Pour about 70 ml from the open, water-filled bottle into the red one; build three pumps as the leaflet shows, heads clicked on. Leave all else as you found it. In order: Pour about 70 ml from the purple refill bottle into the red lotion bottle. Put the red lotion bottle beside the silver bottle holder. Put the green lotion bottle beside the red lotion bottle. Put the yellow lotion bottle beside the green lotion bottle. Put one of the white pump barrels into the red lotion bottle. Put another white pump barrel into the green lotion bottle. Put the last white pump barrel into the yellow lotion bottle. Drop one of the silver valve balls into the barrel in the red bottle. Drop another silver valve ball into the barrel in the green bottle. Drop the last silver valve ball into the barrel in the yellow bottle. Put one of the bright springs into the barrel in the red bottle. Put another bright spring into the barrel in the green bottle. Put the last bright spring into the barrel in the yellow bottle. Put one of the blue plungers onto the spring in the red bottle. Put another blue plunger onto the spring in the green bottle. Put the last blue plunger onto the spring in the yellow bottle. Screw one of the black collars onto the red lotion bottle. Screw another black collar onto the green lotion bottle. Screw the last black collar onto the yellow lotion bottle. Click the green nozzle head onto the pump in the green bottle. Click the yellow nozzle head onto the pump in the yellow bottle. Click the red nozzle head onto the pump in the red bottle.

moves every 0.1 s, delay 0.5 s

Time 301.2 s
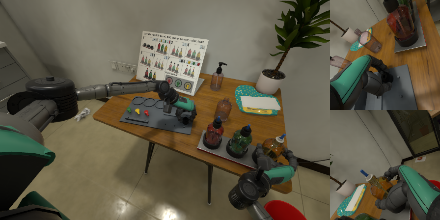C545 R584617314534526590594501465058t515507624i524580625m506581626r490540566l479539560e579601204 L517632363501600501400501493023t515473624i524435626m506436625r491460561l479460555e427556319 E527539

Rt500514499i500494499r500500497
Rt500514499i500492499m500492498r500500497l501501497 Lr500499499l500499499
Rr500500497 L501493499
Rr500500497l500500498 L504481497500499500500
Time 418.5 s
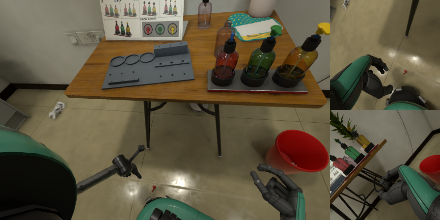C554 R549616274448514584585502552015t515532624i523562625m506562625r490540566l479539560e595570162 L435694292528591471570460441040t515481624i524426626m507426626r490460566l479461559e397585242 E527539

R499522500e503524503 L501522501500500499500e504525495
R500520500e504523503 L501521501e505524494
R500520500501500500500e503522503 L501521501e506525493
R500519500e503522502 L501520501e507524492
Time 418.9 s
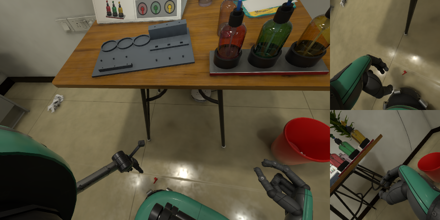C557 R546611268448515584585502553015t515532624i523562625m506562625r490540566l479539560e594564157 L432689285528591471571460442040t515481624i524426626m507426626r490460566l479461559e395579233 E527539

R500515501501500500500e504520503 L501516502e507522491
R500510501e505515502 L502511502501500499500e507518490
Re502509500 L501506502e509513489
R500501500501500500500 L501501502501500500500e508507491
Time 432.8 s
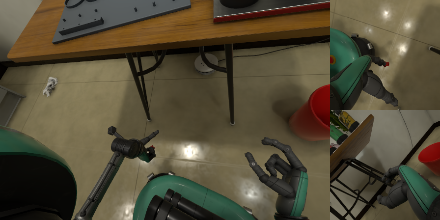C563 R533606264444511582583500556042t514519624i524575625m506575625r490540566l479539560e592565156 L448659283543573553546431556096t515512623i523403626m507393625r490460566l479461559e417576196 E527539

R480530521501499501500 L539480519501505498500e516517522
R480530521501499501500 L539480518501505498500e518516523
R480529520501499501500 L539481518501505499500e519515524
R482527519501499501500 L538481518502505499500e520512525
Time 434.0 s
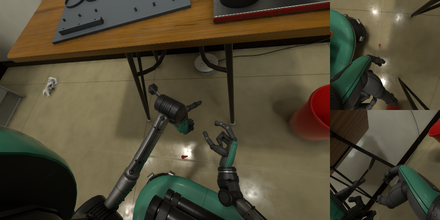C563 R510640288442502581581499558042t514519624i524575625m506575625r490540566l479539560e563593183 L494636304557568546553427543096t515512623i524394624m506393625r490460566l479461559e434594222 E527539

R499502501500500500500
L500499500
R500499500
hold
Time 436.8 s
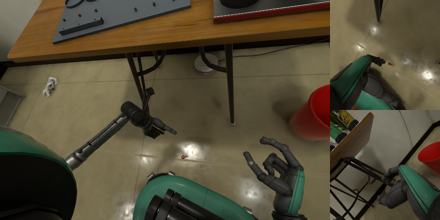C563 R534606264445512582583500556042t514519624i524575625m506575625r490540566l479539560e594565160 L465654292568567469561425472096t515512623i524394624m506393625r490460566l479461559e396579236 E527539

L480520488500518501500
L480520488500518500500
L481520488500518500500
L481520488501518500500
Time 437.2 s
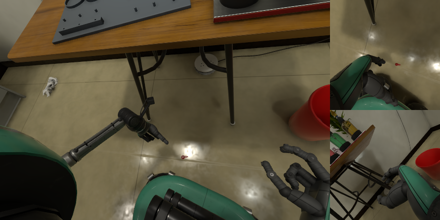C563 R540597257445514583583500555042t514519624i524575625m506575625r490540566l479539560e602553159 L455663286556567451549425455096t515512623i524394624m506393625r490460566l479461559e392575238 E527539

L481519488501517500500
L486513492500512500500
L494505496
hold
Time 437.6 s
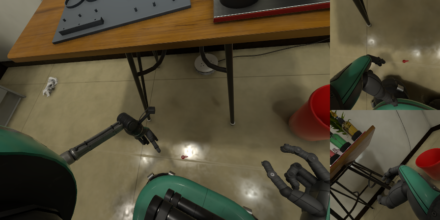C563 R540596257445513583583500555042t514519624i524575625m506575625r490540566l479539560e602553159 L447672280541566437536425444096t515512623i524394624m506393625r490460566l479461559e391574241 E527539

hold
hold
Lt509494502i501495498m500498500r500500501
Lt534473502i504485493m500487498r500501512l500501503
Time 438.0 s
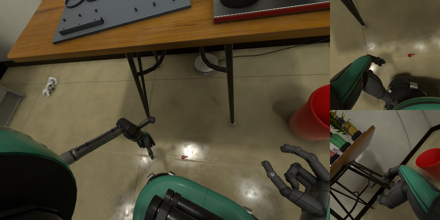C563 R540596257445513583583500555042t514519624i524575625m506575625r490540566l479539560e602553159 L440679276527566430524425438096t515512623i524394624m506393625r490460566l479461559e391574242 E527539

Lt554440488i507471482m500470490r497484542l498497523
Lt544415466i509468474m500461480r491437551l487467544
Lt519428464m499468479r488397517l475424526
Lm499481483r491414487l474421497
Lt494485491i501494492m500492490l482451479
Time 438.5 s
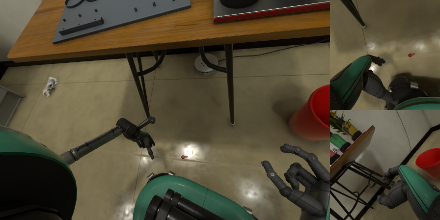C563 R540596257445513583583500555042t514519624i524575625m506575625r490540566l479539560e602553159 L440679276527567431524425438096t521509624i524391623m506392625r490460567l479461559e391574243 E527539

L500500500t496494496i501495493r499489488
Lm500498498r499493492l499496494
Li500498497m500504506r499497496l500500499
Li500503504m500511513r500505505l501505505
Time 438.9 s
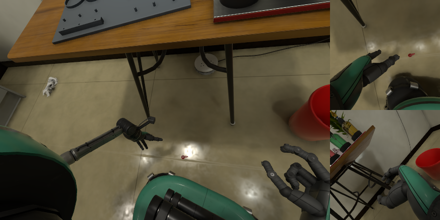C563 R540596257445513583583500555042t514519624i524575625m506575625r490540566l479539560e602553159 L440679276527566431524425438053t574422593i533360600m506348604r479377616l461407604e391574242 E527539

Li499508508m500512512r501511511l502507507
Li499507507m500511510r502511510l501506505
Li499507506m500505504r501505505l501504503
Lm500503503r501503502l500498498
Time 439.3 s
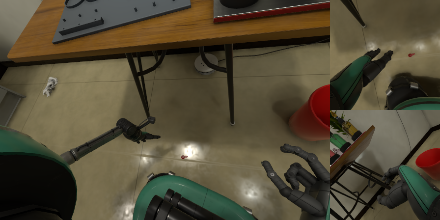C563 R540596257445513583583500555042t514519624i524575625m506575625r490540566l479539560e602553159 L440679276527567431524425438047t569412586i534357597m506343597r477354597l451378584e391574242 E527539

Lm500501501r500501501l500497497
Ll499497497
Ll499498497
hold
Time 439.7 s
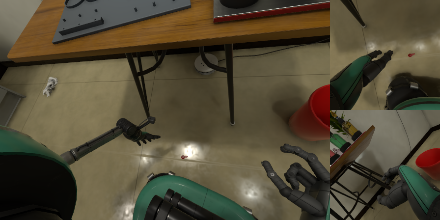C563 R540596257445513583583500555042t514519624i524575625m506575625r490540566l479539560e602553159 L440679276527567431524425438036t569412586i533365605m506357612r479366608l453388595e391574242 E527539

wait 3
Lm500501500l498494494
Lt498499500i500502501m500502502r500502501l499495495
Lt496497499i499503502m500505504r500504503l499497496
Lt495497499i499504503m500506504r501505503l500499498
Lt495497499i499505504r501505503
Lt503503501i501498498m500495496r500496497l500500499
Li501496497
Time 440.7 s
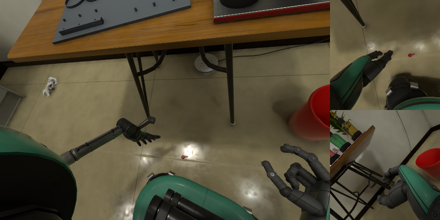C563 R540596257445513583583500555042t514519624i524575625m506575625r490540566l479539560e602553159 L440679276527567431524425438034t569412586i532368608m506359614r479367609l453388595e391574242 E527539

Lt505503501
hold
hold
Li500502501m500503502r500502502l499495494
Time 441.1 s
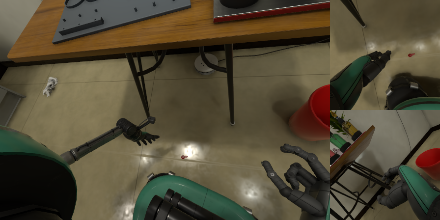C563 R540596257445513583583500555042t514519624i524575625m506575625r490540566l479539560e602553159 L440679276527567431524425438025t564409585i531372611m506365618r480373612l453387594e391574242 E527539

Li499507505m500509506r501508506l499497497
Li499509506m500510507
Li498511507m500513507r501509505l499498497
Li498511505m500512506r501510505l499498497
Li498510505m500512505r501510505
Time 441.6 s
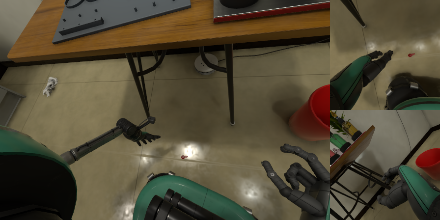C563 R540596257445513583583500555042t514519624i524575625m506575625r490540566l479539560e602553159 L440679276527567431524425438034t569412586i532368608m506359614r479367609l454389596e391574242 E527539

Li499511504m500513505r501512505
Li499512504m500513504r501511504
Li499511503m500513503r501511503
Li498511502m500513502r501511503
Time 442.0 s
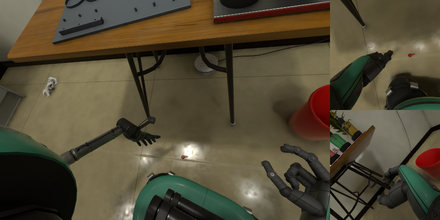C563 R540596257445513583583500555042t514519624i524575625m506575625r490540566l479539560e602553159 L440679276527567431524425438021t569412586i531380615m506373622r480377615l454388595e391574242 E527539

Li498511501m500513502r501512502l499494493
Li498511501m500513501r502512501
Li499512501m500513500r502511501l499494493
Li499512500m500512499r502512500l499495494
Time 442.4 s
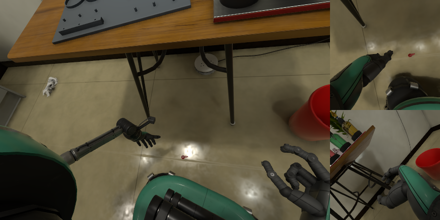C563 R540596257445513583583500555042t514519624i524575625m506575625r490540566l479539560e602553159 L440679276527567431524425438007t569412586i529393620m506387628r482390621l453388596e391574242 E527539

Li499511499m500513499r501512500l499495494
Li498511498m500513498r501512499l499495494
Li498511498m500512498r501512498
Li498511498m500512497r501511498l499496495
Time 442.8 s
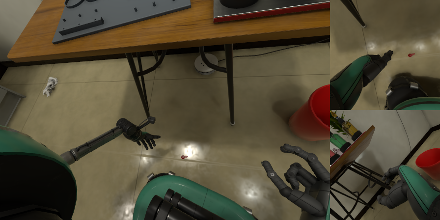C563 R540596257445513583583500555042t514519624i524575625m506575625r490540566l479539560e602553159 L440679276527567431524425438000t569412586i527407622m506404630r483405624l453386593e391574242 E527539

Li499511497m500511496r501511497l499496495
Li499510496m500510496r501511497l499496495
Li499507497r501510496
Lt499500500i500501500m500502500r500501500l499498497
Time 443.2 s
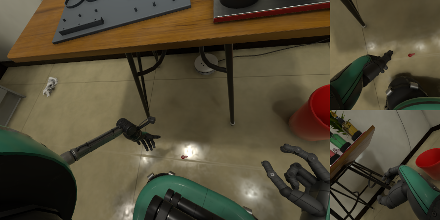C563 R540596257445513583583500555042t514519624i524575625m506575625r490540566l479539560e602553159 L440679276527567431524425438000t569412586i525424621m505423628r485422624l452382589e391574242 E527539

Lt498498500i500503499m500503499r501503499l499500500
Lt497497499i500504498m500505498r501505498
Lt497497499i500499501m500503499
Lt496495496i502476507m500487506r500496502l501500500
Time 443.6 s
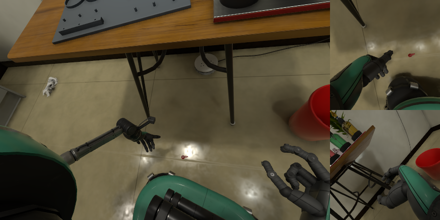C563 R540596257445513583583500555042t514519624i524575625m506575625r490540566l479539560e602553159 L440679276527567431524425438000t569412586i523438617m505437624r487437620l452379585e391574242 E527539

Lt494491492i503446502m500452507r498477507l502499500
Lt495491491i503427481m499423491r495436498l505499500
Lt492491493m499430478r495426482l507499500
Lt496495496i500474483r498447479l506498498
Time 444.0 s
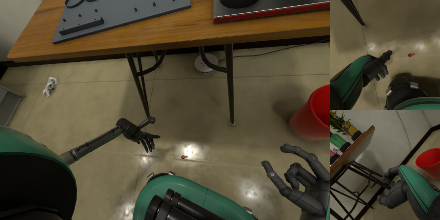C563 R540596257445513583583500555042t514519624i524575625m506575625r490540566l479539560e602553159 L440679276527567431524425438000t567410586i523442616m505441622r488443618l451379585e391574242 E527539

Lt495497498i500491492l504497497
Li500495495m500491491r500491491l501498497
Lt498500501i500496496r499493493l500499499
Lt501501502i501498498
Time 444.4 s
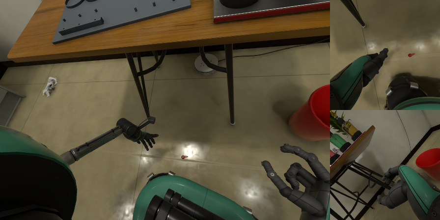C563 R540596257445513583583500555042t514519624i524575625m506575625r490540566l479539560e602553159 L440679276527567431524425438010t561401577i526375612m505378625r484397623l455379586e391574242 E527539

Lt505504503i503498498m500498498r499498497
Lt508506504i505498497m500497497r498499498l498499499
Lt511512508i506498497m501497496r496498497l495500498
Lt509511508i505498497m501498497r496497496l492499497
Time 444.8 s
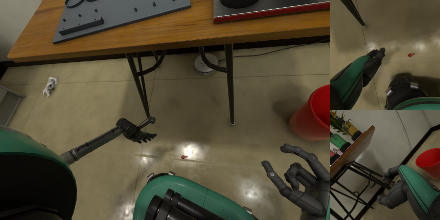C563 R540596257445513583583500555042t514519624i524575625m506575625r490540566l479539560e602553159 L440679276527567431524425438028t555396575i527358598m505349605r483359601l460378587e391574242 E527539

Ll493499496
Lt500502502i501500500m500497496
Lt501502501
Lt501502501r499500500l499498496
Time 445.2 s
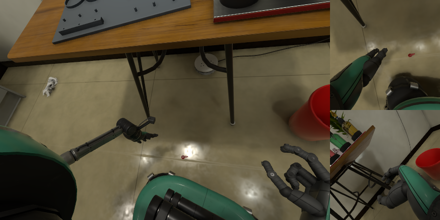C563 R540596257445513583583500555042t514519624i524575625m506575625r490540566l479539560e602553159 L440679276527567431524425438036t561401579i531355595m505345600r481355597l459377586e391574242 E527539

L499500500500505501500
L498499501500512501500
L497499502499518502500m500499499
L496500503499522502500
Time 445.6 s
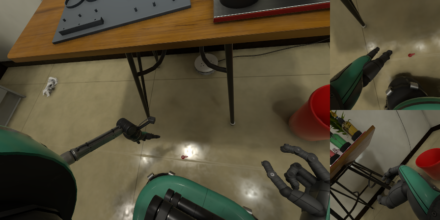C563 R540596257445513583583500555042t514519624i524575625m506575625r490540566l479539560e602553159 L440679276527567431524425438046t567410586i534354593m506345600r478352593l452379585e391574242 E527539

L495501503499524502500
L494500504499526503500
L494501506500529503500
L495502508500531503500
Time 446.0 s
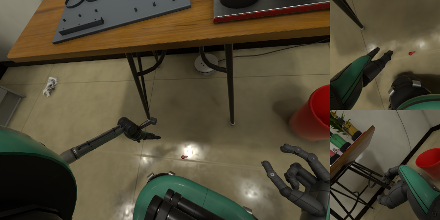C563 R540596257445513583583500555042t514519624i524575625m506575625r490540566l479539560e602553159 L439679276519567428518425436048t568412587i534354593m505344599r477352593l451378585e391574244 E527539

L495502509500532503500
L495503510500533503500
L496504511501534504500
L498505512502536504500e508502514
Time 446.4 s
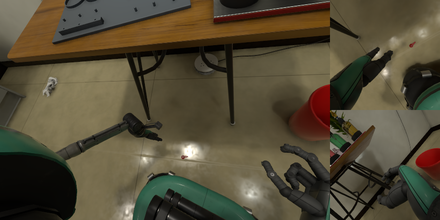C563 R540596257445513583583500555042t514519624i524575625m506575625r490540566l479539560e602553159 L436679277490566425497425434049t568412587i534354593m505343598r477352593l451378585e393575250 E527539

L499506513502537503500
L500506514502537503500
L503508513503538502500
L505509513503539502500
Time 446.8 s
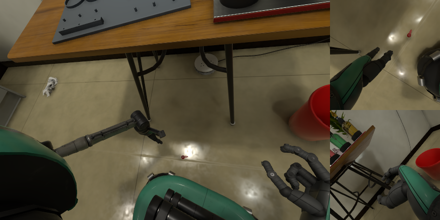C563 R540596257445513583583500555042t514519624i524575625m506575625r490540566l479539560e602553159 L432680282454564439471424442049t568412587i534354593m505343598r477352593l451378585e396576255 E527539

L507510512504539502500
L509510510504539501500
L512511508504538500500
L515512507504538500500
